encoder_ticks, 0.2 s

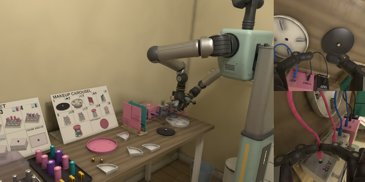R joints 59 33 -111 58 -6 40 41, 572 -105 834, 9 82 -56, -5 57 82, 1, tips 0 -11 129, 23 89 139, 0 7 131, -23 89 139. L joints 77 31 -108 116 -72 -22 103, 384 125 922, 3 1 -100, -33 94 0, 22, tips 0 21 129, 23 -103 129, 0 -19 130, -23 -102 129. Torso joints 885. Base. Camera -628 1398 1492, 72 -64 -27, -65 -76 6
2718,2423,782,2709,1975,2500,2520,1,0,-11,129,23,89,139,0,7,131,-23,89,139,2927,2403,815,3371,1224,1793,3221,22,0,21,129,23,-103,129,0,-19,130,-23,-102,129,885,0,0,2048

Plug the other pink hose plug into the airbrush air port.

2718,2414,784,2691,1973,2509,2521,0,0,-4,125,23,86,141,0,-4,124,-23,87,141,2927,2403,814,3372,1224,1793,3222,23,0,22,130,23,-103,129,0,-19,130,-23,-102,129,885,0,0,2048
